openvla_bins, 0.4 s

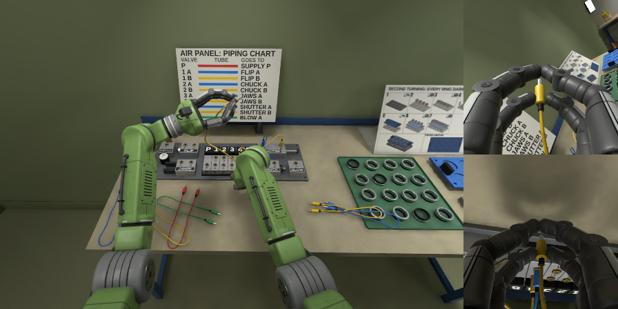R 46 106 856, -5 33 94, -98 17 -11, 0, tips 19 -7 146, 18 5 146, -18 13 147, -18 -12 147. L -4 -142 608, 90 -42 13, 42 91 -1, 0, tips 18 6 146, 18 -6 146, -18 -12 147, -18 12 147. Base. Head 0 46. Camera 741, 0 -70 -72

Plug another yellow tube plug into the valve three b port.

124 121 119 119 134 137 0 128 128 128 128 128 128 128 128 128 128 128 128 114 136 142 155 90 145 0 128 128 128 128 128 128 128 128 128 128 128 128 128 128 128 128 128
